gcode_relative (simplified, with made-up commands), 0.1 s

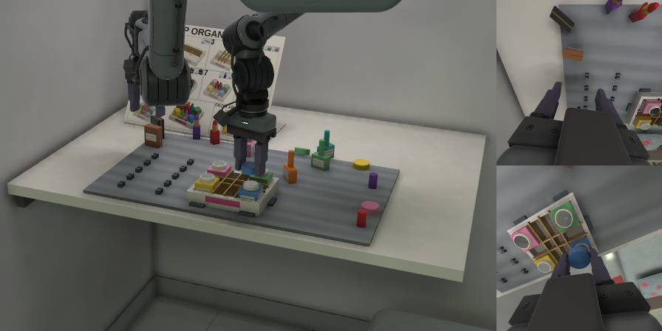R 170 72 105, 0 0 -100, -68 -73 0, 40. L 477 284 133, 0 0 -100, -61 -79 0, 66. Base. Camera -1319 312 767, 90 -14 -40, -14 -99 3

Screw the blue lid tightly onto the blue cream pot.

T1 G91 G1 X-2.1 Y-0.1 Z-4.2 A0.0 B0.0 C2.6 S30.1
